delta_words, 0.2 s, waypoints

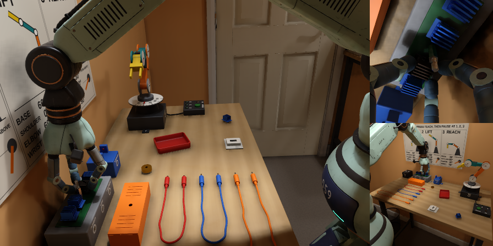R -246 355 478, -8 100 0, -100 -8 2, 26, tips 0 -29 147, 14 8 147, -15 8 147. Base. Camera 433, -3 43 90, 100 6 0

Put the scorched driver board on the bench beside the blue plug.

R right 0 tipaway 0 close 15t500512497i495497496m505497496 B500500500
